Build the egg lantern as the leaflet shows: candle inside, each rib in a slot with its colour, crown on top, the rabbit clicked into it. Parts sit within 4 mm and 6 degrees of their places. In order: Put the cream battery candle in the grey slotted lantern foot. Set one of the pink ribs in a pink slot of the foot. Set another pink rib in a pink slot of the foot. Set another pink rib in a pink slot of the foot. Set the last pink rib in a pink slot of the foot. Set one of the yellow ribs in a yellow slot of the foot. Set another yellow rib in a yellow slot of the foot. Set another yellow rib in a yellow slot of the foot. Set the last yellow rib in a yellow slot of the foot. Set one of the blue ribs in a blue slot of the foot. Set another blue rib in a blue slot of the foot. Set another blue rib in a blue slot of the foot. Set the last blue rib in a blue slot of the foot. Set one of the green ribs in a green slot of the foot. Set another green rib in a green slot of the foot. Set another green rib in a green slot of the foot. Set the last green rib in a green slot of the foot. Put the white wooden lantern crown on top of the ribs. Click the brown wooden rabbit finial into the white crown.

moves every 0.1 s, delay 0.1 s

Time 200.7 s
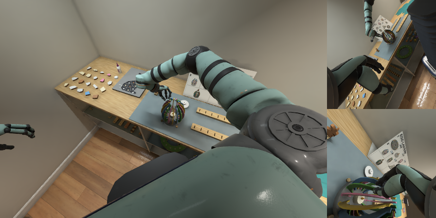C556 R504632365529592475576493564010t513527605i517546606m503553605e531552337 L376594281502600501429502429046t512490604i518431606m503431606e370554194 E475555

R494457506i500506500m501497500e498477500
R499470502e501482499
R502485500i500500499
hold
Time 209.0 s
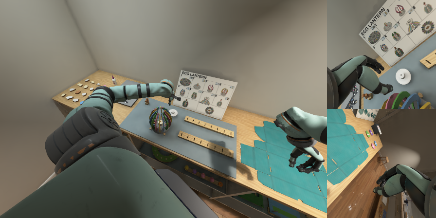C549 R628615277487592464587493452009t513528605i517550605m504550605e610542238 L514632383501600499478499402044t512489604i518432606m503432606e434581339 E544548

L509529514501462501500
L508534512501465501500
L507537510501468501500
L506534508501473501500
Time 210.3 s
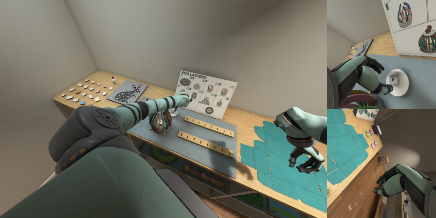C549 R628615277487592464587493452009t513528605i517550605m504550605e610542238 L519660393500600500559500419044t512489604i518432606m503432606e471599334 E544548

L501499499
hold
L500498499
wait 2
L499504499t500497500i500503500m500503500
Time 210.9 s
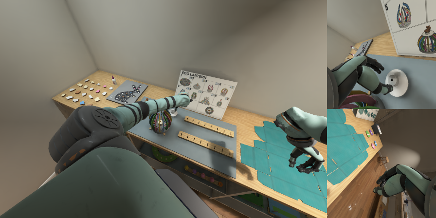C549 R628615277487592464587493452009t513528605i517550605m504550605e610542238 L519660393500600500559500419044t512489604i518432606m503432606e471599334 E544548

L499510499i500502500m500502500
L499516498t501491499i500506499m500504499
L499518498t500496500i500504500m500504500
L500513499t500496500i500505500m500505500
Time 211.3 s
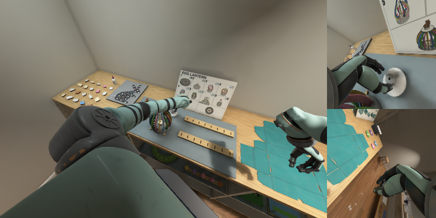C549 R628615277487592464587493452009t513528605i517550605m504550605e610542238 L519665393500600500559500419038t513486604i518435605m503435605e473600333 E544548

L500507499t500497500i500505500m500505500
L499502499i500506500m500505500
L499500498t500496500i500506500m500505500
Lt500501500i500501500m500505500
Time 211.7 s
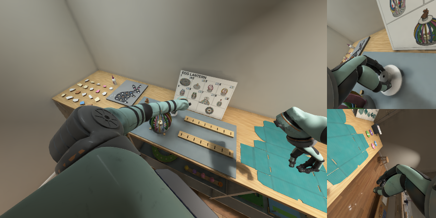C549 R628615277487592464587493452009t513528605i517550605m504550605e610542238 L519670393500600500559500419027t513481604i518442606m503441605e475600332 E544548

Lm500505500
Lm500505500
Lt500499500i500502500m500501500
Lt500493499i500505499m500501499
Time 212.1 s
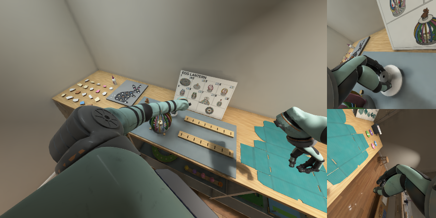C549 R628615277487592464587493452009t513528605i517550605m504550605e610542238 L519670393500600500559500419026t513483604i518442605m503446606e475600332 E544548

Lt500491499i500506499
Lt500491499m500502499
Lt501490498i499506498
Lt501489498i499508498m501503499
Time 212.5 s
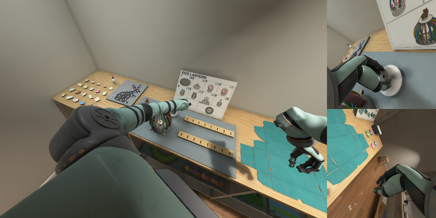C549 R628615277487592464587493452009t513528605i517550605m504550605e610542238 L519670393500600500559500419024t512481605i518443606m503446605e475600332 E544548

L500494499
L500488499t501488498i500509498m500505499
L499478499e492495506
L499467499e488493508
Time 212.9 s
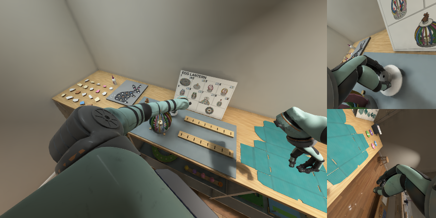C549 R628615277487592463587493452009t513528605i517550605m504550605e610542238 L519667393500600500559500419023t513480605i518444605m503446605e474600332 E544548

L499456498t501487497e488493507
L500448498t502485496i499510497m501504498e490492507
L500445499t502483495i499511497m501505498e494491507
L499444499i499512497e497491507
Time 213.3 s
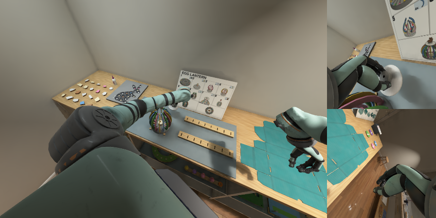C549 R628616277487592463587493452009t513528605i517550605m504550605e610542238 L519647393500600500559500419023t513480605i518444605m503447605e468597336 E544548

L500443498e501491507
L499445497e503492505
L493453491500503501500
L486463482500507501500
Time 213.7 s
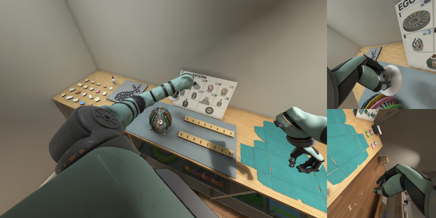C549 R628616277487592463587493452009t513528605i517550605m504550605e610542238 L518623393501600500558500418022t513480604i518444606m503447605e466594338 E544548

L477478471499512501500
L469490463499515501500e460516486
L465495459500517500500e447505488
L465498458499517500500e439489493
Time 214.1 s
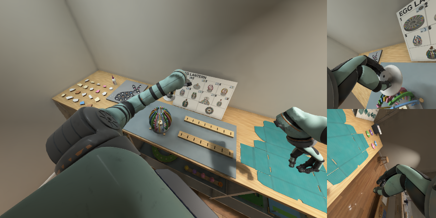C549 R628616277487592463587493452009t513528605i517550605m504550605e610541238 L507616380501600501541500409022t513480604i518444606m503447605e454599334 E544548

L469502463499515501500e445483493
L476506470499512501500
L486508481498507501500
L494510490498503501500
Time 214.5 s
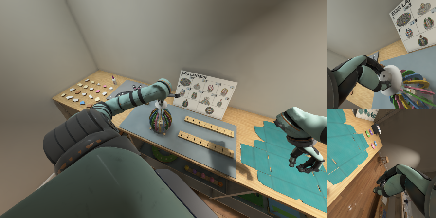C549 R628615277487592464587493452009t513528605i517550605m504550605e611542238 L496617366501600501521501402022t513480604i518444606m503447605e431595330 E544548

L498509496t501486496i499511496m500504498
L499506498t501489497i499509497
L499503498t501488497
Lm500503499
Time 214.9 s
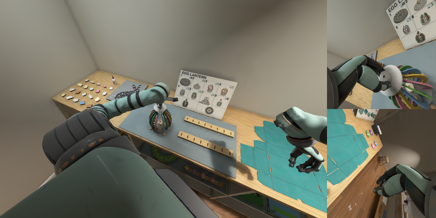C549 R628616277487592463587493452009t513528605i517550605m504550605e610542238 L494621364500600499519500402023t513481604i517444605m503447605e428596327 E544548

L500499498i500508498
L500499498
hold
hold
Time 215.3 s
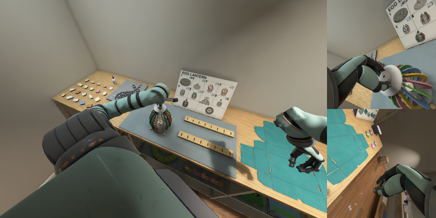C549 R628615277487592464587493452009t513528605i517550605m504550605e610542238 L494622364500600499519499402023t513481604i518444605m503447605e428596327 E544548

L500499499
L500500499501501500500
L500502499
L500503499501500499500
L500503499
